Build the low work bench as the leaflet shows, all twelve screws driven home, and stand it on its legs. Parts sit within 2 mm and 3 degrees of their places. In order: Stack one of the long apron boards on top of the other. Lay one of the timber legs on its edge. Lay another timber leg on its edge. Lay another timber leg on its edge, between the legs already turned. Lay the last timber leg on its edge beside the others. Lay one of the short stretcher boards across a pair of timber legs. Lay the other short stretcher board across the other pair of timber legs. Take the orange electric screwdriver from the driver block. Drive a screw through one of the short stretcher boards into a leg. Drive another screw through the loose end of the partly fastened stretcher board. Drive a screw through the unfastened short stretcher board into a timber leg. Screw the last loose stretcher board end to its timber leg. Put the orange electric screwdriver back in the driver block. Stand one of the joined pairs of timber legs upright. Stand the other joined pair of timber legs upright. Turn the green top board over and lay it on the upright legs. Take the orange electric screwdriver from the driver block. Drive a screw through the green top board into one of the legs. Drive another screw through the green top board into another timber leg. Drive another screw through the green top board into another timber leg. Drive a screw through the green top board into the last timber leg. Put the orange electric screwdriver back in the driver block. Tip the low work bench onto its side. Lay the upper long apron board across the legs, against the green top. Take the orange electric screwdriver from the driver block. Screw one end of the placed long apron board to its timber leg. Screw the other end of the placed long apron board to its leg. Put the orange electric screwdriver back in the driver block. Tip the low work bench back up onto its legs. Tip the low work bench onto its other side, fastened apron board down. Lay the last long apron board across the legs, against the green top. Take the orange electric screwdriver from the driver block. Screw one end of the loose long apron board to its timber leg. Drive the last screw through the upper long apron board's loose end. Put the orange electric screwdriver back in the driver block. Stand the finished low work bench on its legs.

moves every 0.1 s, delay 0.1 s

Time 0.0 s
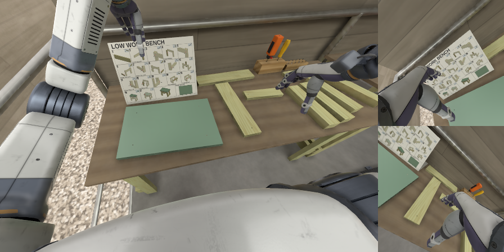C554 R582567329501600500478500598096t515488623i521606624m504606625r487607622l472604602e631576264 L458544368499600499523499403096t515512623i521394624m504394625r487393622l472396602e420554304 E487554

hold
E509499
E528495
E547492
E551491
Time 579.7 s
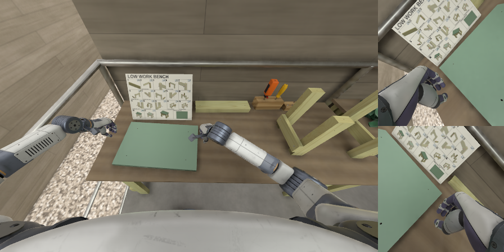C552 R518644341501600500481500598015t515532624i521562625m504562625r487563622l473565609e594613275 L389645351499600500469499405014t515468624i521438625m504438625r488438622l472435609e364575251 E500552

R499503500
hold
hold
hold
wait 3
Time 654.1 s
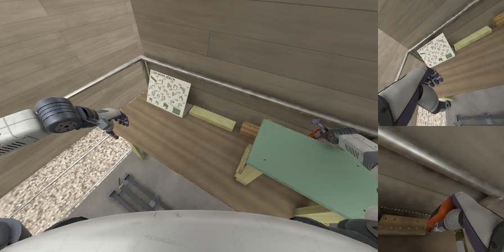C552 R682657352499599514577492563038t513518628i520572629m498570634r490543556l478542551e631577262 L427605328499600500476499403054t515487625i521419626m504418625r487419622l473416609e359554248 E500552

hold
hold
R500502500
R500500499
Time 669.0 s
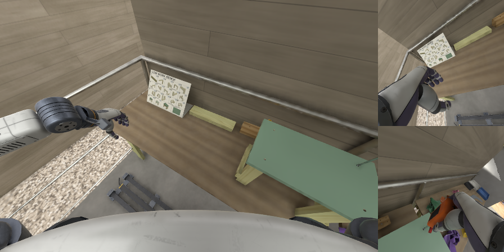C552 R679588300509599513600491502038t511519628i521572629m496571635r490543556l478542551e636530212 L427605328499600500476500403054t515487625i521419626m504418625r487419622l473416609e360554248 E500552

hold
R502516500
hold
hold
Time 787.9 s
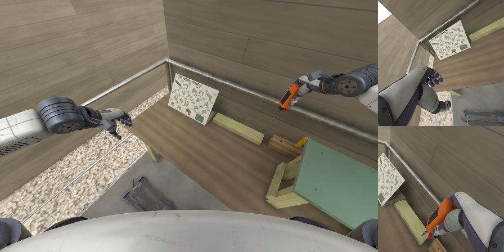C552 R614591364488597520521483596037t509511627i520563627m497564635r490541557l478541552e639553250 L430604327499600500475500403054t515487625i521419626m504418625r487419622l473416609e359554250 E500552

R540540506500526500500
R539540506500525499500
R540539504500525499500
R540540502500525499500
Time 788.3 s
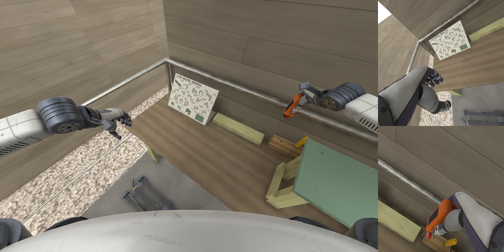C552 R629606366495597523550483585037t509511627i520563627m497564635r490541557l478541552e638556252 L430604327499600500475500403054t515487625i521419626m504418625r487419622l473416609e359554250 E500552

R541540501500526500500
R541540501500526500500
R540541501500526499500e490518522
R538541501500524499500e488520524
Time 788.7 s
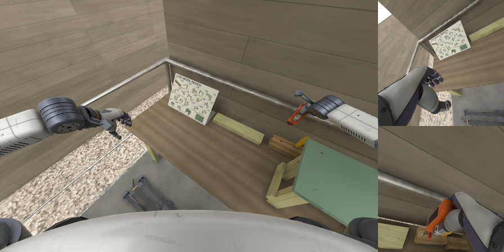C552 R648624367504597523579483559037t509511627i520563627m497564635r490541557l478541552e636562258 L430604327499600500475500403054t515487625i521419626m504418625r487419622l473416609e359554250 E500552

R535539500500522499500e487519524
R528534499500518500500
R520528499500513499500
R510518500500507499500
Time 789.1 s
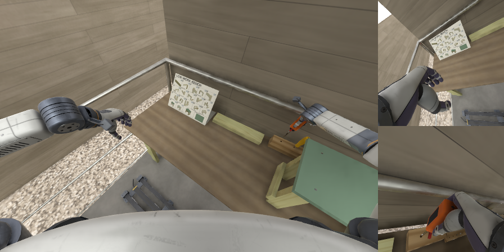C552 R661640367510597521592483535037t509511627i520563627m497564635r490541557l478541552e631570267 L430604327499600500475500403054t515487625i521419626m504418625r487419622l473416609e359554249 E500552

R502510500
R499503500
hold
hold
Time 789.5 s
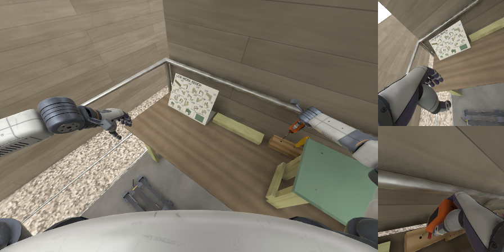C552 R663644367512597521593482531037t509511627i520563627m497564635r490541557l478541552e628573270 L430604327499600500475500403054t515487625i521419626m504418625r487419622l473416609e359554250 E500552

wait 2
R500503499
R499508499
R499511500
R499511500
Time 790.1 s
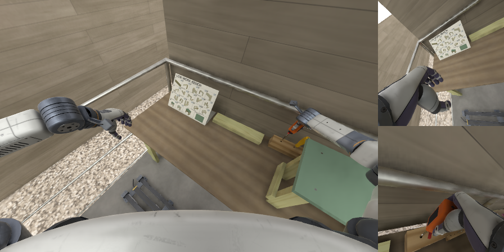C552 R663647367512597521593482531037t509511627i520563627m497564635r490541557l478541552e628574270 L430604327499600500475500403054t515487625i521419626m504418625r487419622l473416609e359554250 E500552

R500510500
R499509500
R499507499
R499505499
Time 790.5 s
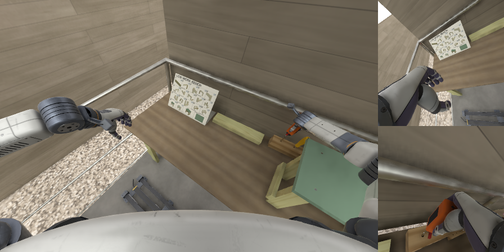C552 R663651367512597521593482531037t509511627i520563627m497564635r490541557l478541552e626577272 L430604327499600500475500403054t515487625i521419626m504418625r487419622l473416609e359554250 E500552

hold
R499500500500500501500
hold
hold
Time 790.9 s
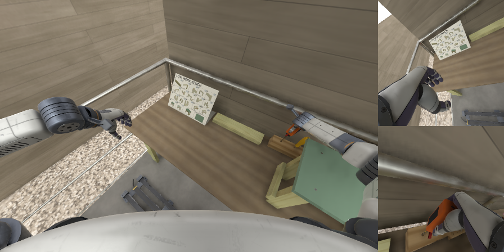C552 R663653367512597521593482531037t509511627i520563627m497564635r490541557l478541552e626577272 L430604327499600500475500403054t515487625i521419626m504418625r487419622l473416609e359554250 E500552

hold
hold
hold
R499498501
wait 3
R498504499
R498511499
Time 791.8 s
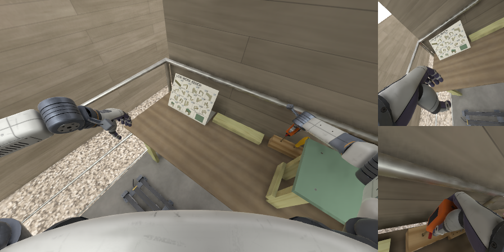C552 R663653367512597520593482531037t508511627i520563627m497564635r490541557l478541552e626577272 L430604327499600500475500403054t515487625i521419626m504418625r487419622l473416609e359554250 E500552

R499518499
R500522499
R500521499
R499518500
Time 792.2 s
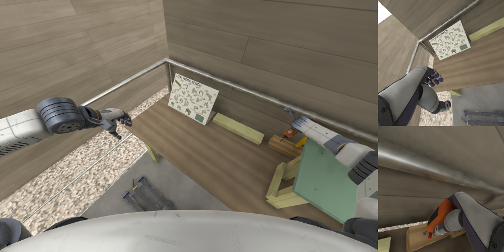C552 R663659367512597521593482531037t508511627i520563627m497564635r490541557l478541552e623581274 L430604327499600500475500403054t515487625i521419626m504418625r487419622l473416609e359554250 E500552

R499512501
R499508500
hold
R499501500
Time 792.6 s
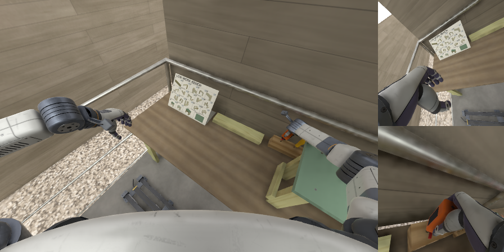C552 R663665367512597521593482531037t508511627i520563627m497564635r490541557l478541552e620584276 L430604327499600500475500403054t515487625i521419626m504418625r487419622l473416609e359554250 E500552

hold
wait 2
R499500500t502514500i500492498m502492498
Rt500499500i500499500m500499500
R499499500t500498500i500502500m499502500
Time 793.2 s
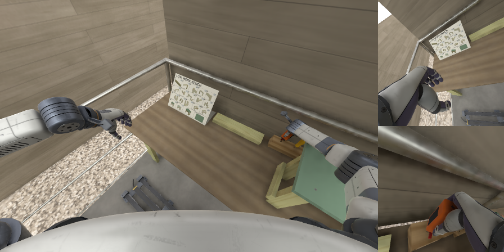C552 R663666367512597521593482531038t508511627i520563627m497564635r490541557l478541552e620585276 L430604327499600500475500403054t515487625i521419626m504418625r487419622l473416609e359554250 E500552

Rt500497500i499504500m498503500
Rt502493499i499515498m499511496r500499502l500500502
Rt505485497i501530497m502519493r500500504l500500503
Rt505485497i503523498m503527493r500499503l500499503
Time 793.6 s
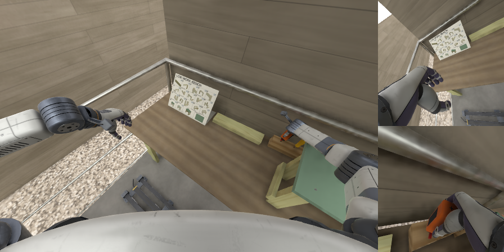C552 R662665368511597521593482531048t508507627i519570626m496569635r490541558l478541552e620585276 L430604327499600500475500403054t515487625i521419626m504418625r487419622l473416609e359554250 E500552

Rt504488498i503511500m506518495r500501504l501498503
Rt502493499i502500501m505507497r500500504l501498503
Rt502498500i502499501m506499498r500500504l501499503
Rt501502501i501499500
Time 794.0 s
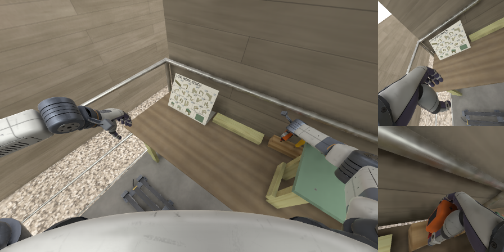C552 R662665368511597521593483531087t514490624i522592625m502593627r490541563l479539557e620585276 L430604327499600500475500403054t515487625i521419626m504418625r487419622l473416609e359555250 E500552

Rt501506501m503499499r500500502
Rt500508501l500501501
Rt500508500
Rt500507500
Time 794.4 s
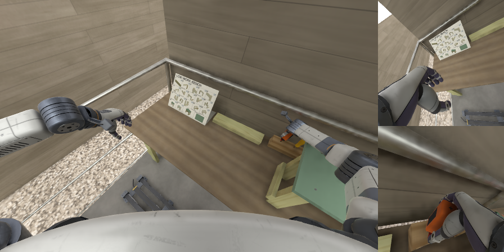C552 R663665368511597521593483531080t515496625i523591625m506591625r490540566l479539559e620585276 L430604327499600500475500403054t515487625i521419626m504418625r487419622l473416609e359555250 E500552

hold
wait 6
R500499499
R499497498499499501500
R498493496497498503500
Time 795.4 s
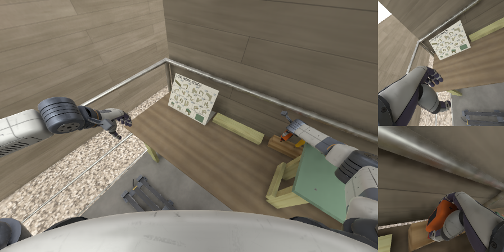C552 R662665367511597521593483531073t515503625i523591625m506591625r490540566l479539559e620584276 L430604327499600500475500403054t515487625i521419626m504418625r487419622l473416609e359555250 E500552

R497488495496497505500
R497482495495496506500
R498476494495496505500e514480490
R497468495497497504500e516476489
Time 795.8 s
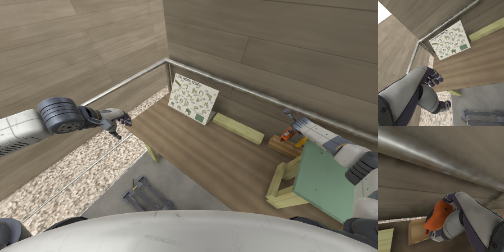C552 R661661365505599516593489535073t515503625i523591625m506591625r490540566l479539559e624581273 L430604327499600500475500403054t515487625i521419626m504418625r487419622l473416609e359555250 E500552

R496462497498498503500
R496455498
R497449498
R495447494
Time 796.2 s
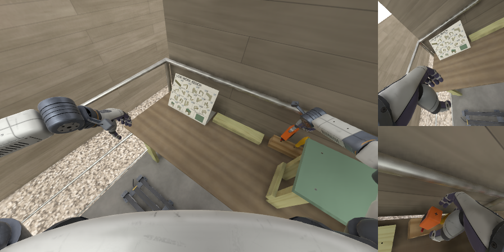C552 R660649364501599513592494539073t515503625i523591625m506591625r490540566l479539559e630571269 L430604327499600500475500403054t515487625i521419626m504418625r487419622l473416609e359554250 E500552

R492448489
R487453483
R483460478
R477466474500498500500
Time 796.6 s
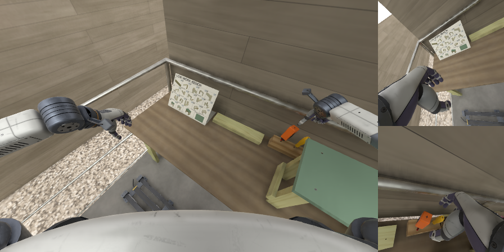C552 R657628361501599513592494539073t515503625i523591625m506591625r490540566l479539559e635563260 L430604327499600500475500403054t515487625i521419626m504418625r487419622l473416609e359554250 E500552

R472473470499496500500
R467480471499492500500
R464485475498487500500
R461489481498482500500
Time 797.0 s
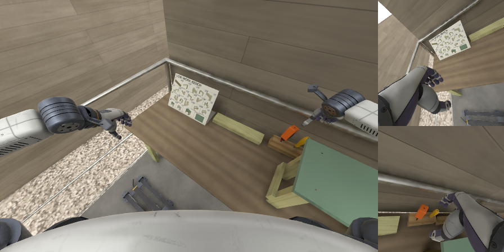C552 R648614350501599513591494542073t515503625i523591625m506591625r490540566l479539559e639555249 L430604327499600500475500403054t515487625i521419626m504418625r487419622l473416609e359554250 E500552

R456492485498478499500
R453495488498475499500
R452496489498474499500
R453496489498474499500
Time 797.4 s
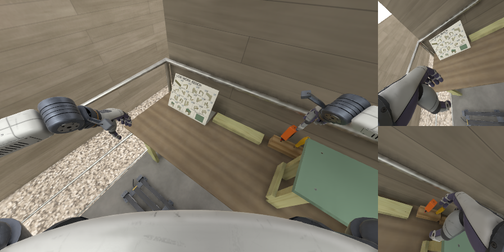C552 R631610342500599511576493564073t515503625i523591625m506591625r490540566l479539559e640550241 L430604327499600500475500403054t515487625i521419626m504418625r487419622l473416609e359554250 E500552

R453495490498475499500
R454494490498475499500
R456494490498475499500
R455495490498474499500
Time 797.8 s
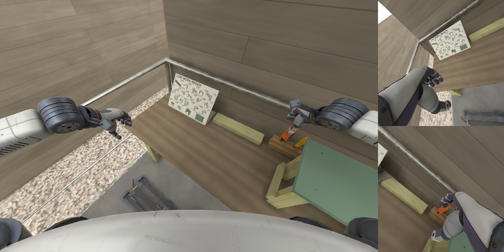C552 R609608337499600507545494589073t515503625i523591625m506591625r490540566l479539559e640548238 L430604327499600500475500403054t515487625i521419626m504418625r487419622l473416609e359554250 E500552

R453496490497474499500
R452497490497474499500
R452498490498475499500
R454498491499476499500
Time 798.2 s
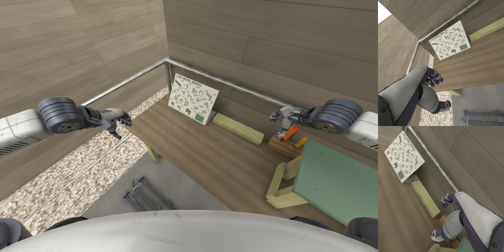C552 R590606332499600503510497599073t515503625i523591625m506591625r490540566l479539559e640549240 L430604327499600500475500403054t515487625i521419626m504418625r487419622l473416609e359554250 E500552

R460497493499479499500
R469497494498483499500
R479498496499489500500
R488499497499494500500
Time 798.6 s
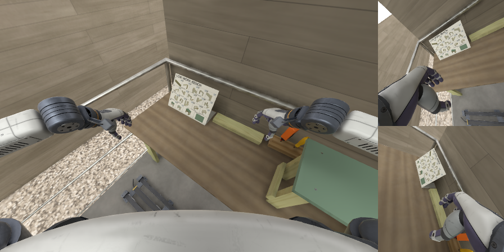C552 R574605328501600501480499598073t515503625i523591625m506591625r490540566l479539559e640553246 L430604327499600500475500403054t515487625i521419626m504418625r487419622l473416609e359554250 E500552

R495499499500497500500
hold
R501500500
hold
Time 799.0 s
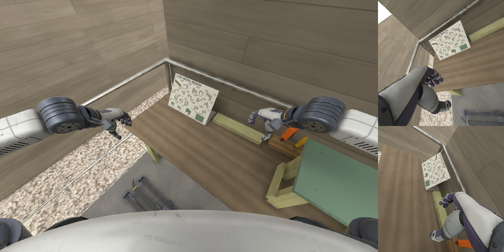C552 R570604328501600501474499597073t515503625i523591625m506591625r490540566l479539559e639554247 L430604327499600500475500403054t515487625i521419626m504418625r487419622l473416609e359554250 E500552

hold
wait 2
R501501500
hold
hold
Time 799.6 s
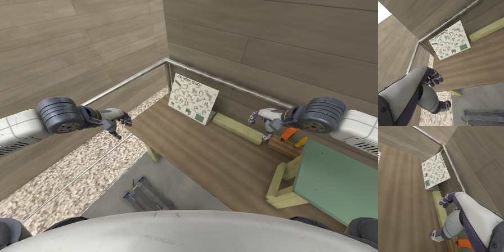C552 R571605328501600501474499597073t515503625i523591625m506591625r490540566l479539559e639554247 L430604327499600500475500403054t515487625i521419626m504418625r487419622l473416609e359554250 E500552

hold
B499499498
B495494493
B490487486
B485479478
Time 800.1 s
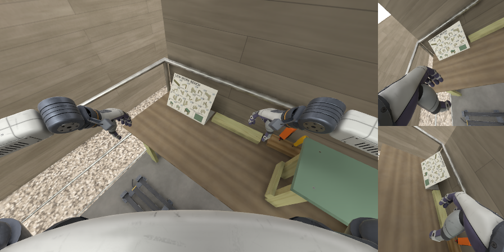C552 R571605327501600501474500597073t515503625i523591625m506591625r490540566l479539559e640554247 L431604327499600500475500403054t515487625i521419626m504418625r487419622l473416609e360554249 E500552

B480471471
R505500498 B475464465
B472458459
B471452454
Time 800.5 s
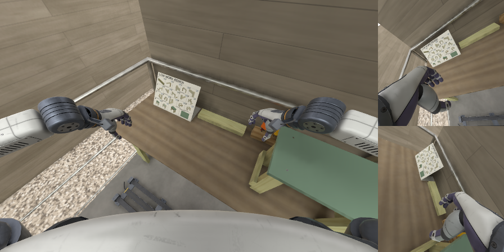C552 R571605327501600501474499597073t515503625i523591625m506591625r490540566l479539559e637554250 L430604327499600500475500403054t515487625i521419626m504418625r487419622l473416609e357554249 E500552

B470446449
B469442447
B470438445
B473435444
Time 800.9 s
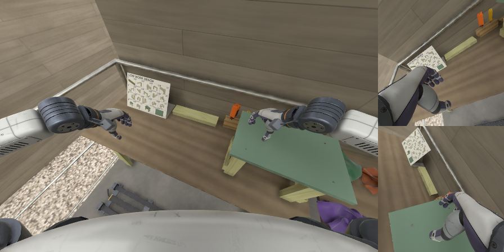C552 R571605328501600501474499597073t515503625i523591625m506591625r490540566l479539559e640554247 L431604327499600500475500403054t515487625i521419626m504418625r487419622l473416609e360554249 E500552

B476434444
B479436446
B482438448
B485441450
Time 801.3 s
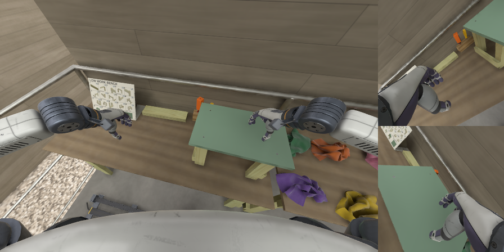C552 R571605328500600501474499597073t515503625i523591625m506591625r490540566l479539559e635554250 L430604327499600500475500403054t515487625i521419626m504418625r487419622l473416609e354555248 E500552

B489446455
B493451459
B495459466
B496467473
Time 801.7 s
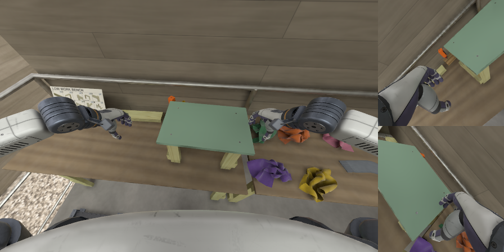C552 R571605328500600501474499597073t515503625i523591625m506591625r490540566l479539559e636554249 L430604327499600500475500403054t515487625i521419626m504418625r487419622l473416609e356555248 E500552

B498475480
B500484486
hold
hold
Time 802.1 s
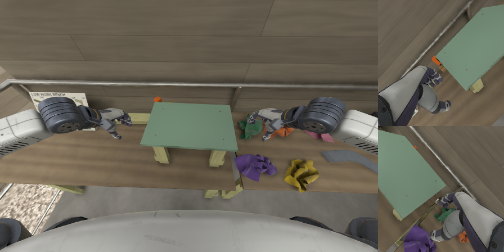C552 R571605328500600501474499597073t515503625i523591625m506591625r490540566l479539559e638554248 L430604327499600500475500403054t515487625i521419626m504418625r487419622l473416609e358555250 E500552

hold
hold
hold
hold
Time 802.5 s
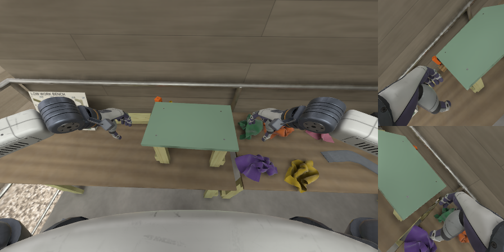C552 R571605328501600501474499597073t515503625i523591625m506591625r490540566l479539559e640554247 L431604327499600500475500403054t515487625i521419626m504418625r487419622l473416609e360554250 E500552

hold
hold
hold
hold
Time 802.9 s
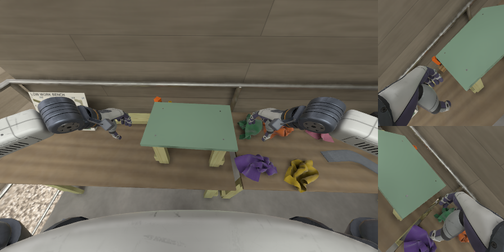C552 R571605328501600501474499597073t515503625i523591625m506591625r490540566l479539559e639554247 L430604327499600500475500403054t515487625i521419626m504418625r487419622l473416609e359554250 E500552

hold
hold
R501503500e500503500 L501503500e500503500
R500509500e500509500 L500509500e500509500
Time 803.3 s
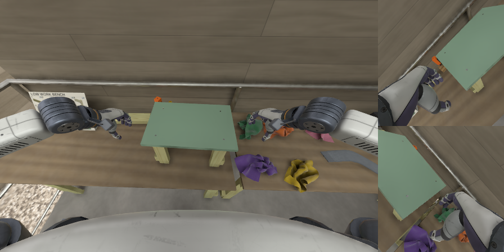C552 R571605328501600501474499597073t515503625i523591625m506591625r490540566l479539559e639554247 L430604327499600500475500403054t515487625i521419626m504418625r487419622l473416609e359554250 E500552

R499516500e500516500 L499516500e500516500
R499522500e500522500 L499522500e500521500
R500528500e500525500 L500527500e500525500
R500531500e500526500 L500530501e500526500
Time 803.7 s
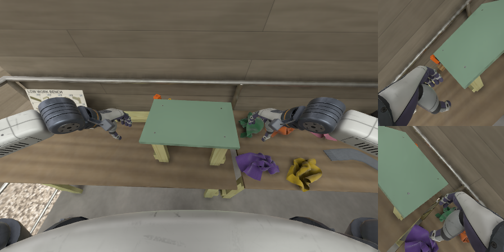C552 R571605328501600501474499597073t515503625i523591625m506591625r490540566l479539559e639554247 L430604327499600500475500403054t515487625i521419626m504418625r487419622l473416609e359554250 E500552

R500527500e500524500 L501527500e500525500
R500523500e500522500 L500524500e500523500
R500521500e500522500 L500521500e500522500
R500522500e500523500 L500522500e500522500
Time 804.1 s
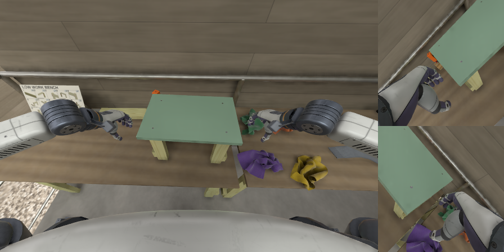C552 R571607328501600501474499597073t515503625i523591625m506591625r490540566l479539559e639553247 L430606327499600500475500403054t515487625i521419626m504418625r487419622l473416609e359554250 E500552

R500519500e500521500 L500519500e500521500
R500521500e500521500 L500521500e500521500
R500521500e500521500 L500522500e500522500
R500523500e500522500 L500522500e500522500
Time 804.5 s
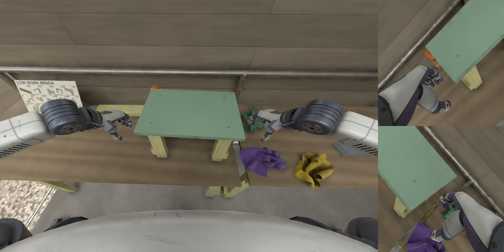C552 R571606328501600501474499597073t515503625i523591625m506591625r490540566l479539559e639554247 L430606327499600500475500403054t515487625i521419626m504418625r487419622l473416609e359555250 E500552

R500521500e500521500 L500521500e500521500
R500519500e500521500 L500519500e500520500
R500514500e500520500 L500514500e500519500
L500507500e500512500
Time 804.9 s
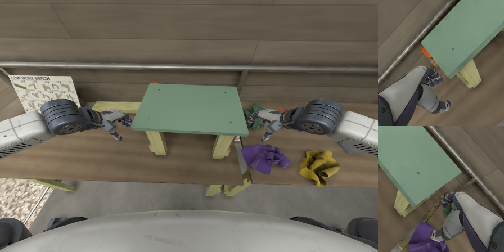C552 R571606328501600501474499597073t515503625i523591625m506591625r490540566l479539559e639554247 L430606327499600500475500403054t515487625i521419626m504418625r487419622l473416609e359555250 E500552

hold
hold
hold
hold
